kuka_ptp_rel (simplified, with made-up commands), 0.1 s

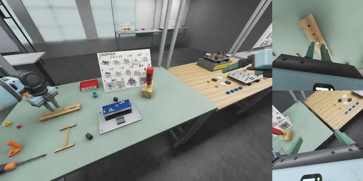R joints 134 79 -81 119 -107 81 -133, 517 -423 315, 71 -10 -70, -15 -99 0, 110. L joints 103 63 -79 78 85 -90 90, 538 487 61, 0 0 -100, 97 -26 0, 22. Torso joints 421. Base. Head 0 40. Camera 191 0 489, 76 0 -64, 0 -100 0

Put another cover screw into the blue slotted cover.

L: PTP_REL {A1 -0.60, A2 -0.04, A3 -0.08, A4 -0.01, A5 -0.14, A6 0.66, A7 0.04}
